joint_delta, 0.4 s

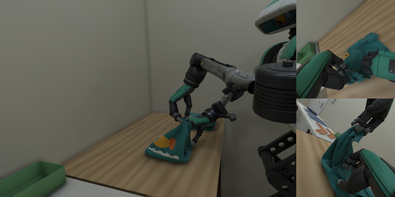R joints 60 30 -89 112 -6 -40 68, 443 130 853, 36 38 -85, 58 62 52, 33, tips 15 23 124, 21 71 125, 4 71 125, -13 71 122, -28 73 109. L joints 72 62 -60 127 61 -89 60, 444 186 969, -17 -1 -99, -99 -2 17, 1, tips 15 -40 123, 21 -56 125, 4 -57 124, -13 -53 122, -28 -55 109. Torso joints 246. Base. Camera 287 871 1160, 40 -90 -15, -92 -40 -6

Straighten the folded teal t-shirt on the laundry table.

R493485496478472502522499t500501500m500500500r500497500l500497500 L499500499500499501500499t502484493i499510496m500503499r500500500l500500500 B500500500
